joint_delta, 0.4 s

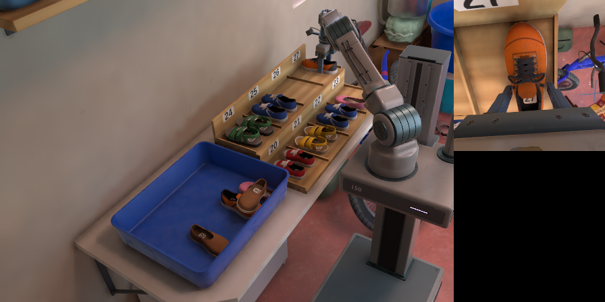R joints 122 58 -31 57 32 70 -61, -420 -480 126, 1 -6 -100, -100 -1 -1, 67. Torso joints 609. Base. Camera 1201 318 1076, -59 -53 -61, -59 80 -12

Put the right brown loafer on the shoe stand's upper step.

R503476496482488539506500 B500500500
